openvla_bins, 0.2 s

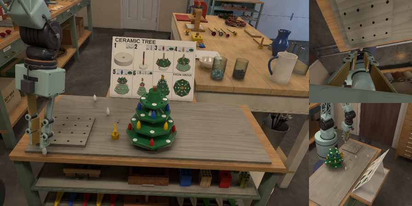R -378 118 782, -15 95 28, 94 23 -25, 28. Camera 613, 6 -85 -52

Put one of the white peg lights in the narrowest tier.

128 132 131 128 128 128 41
